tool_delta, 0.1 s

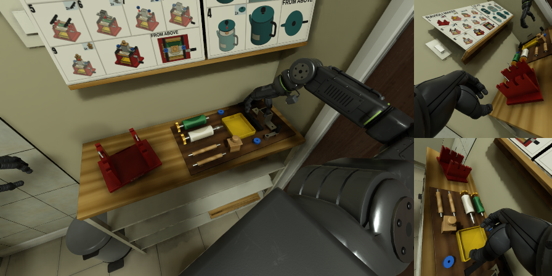R 178 432 487, 0 100 0, -89 0 45, 50, tips 13 8 105, 18 70 105, 3 71 105, -10 71 102, -23 76 91. L -462 406 216, 16 89 42, -33 45 -83, 20, tips 12 -23 104, 18 -56 105, 3 -55 105, -10 -56 102, -23 -58 92. Base. Head -38 50. Camera 606, 0 76 65, 100 0 0

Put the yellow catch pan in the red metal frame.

R500511530500500524479t500512500i500488500m500488500r500488500l500486501 L500500500500500500501t500500500i500500500m500500500r500499500l500499500 B500500500 E500500
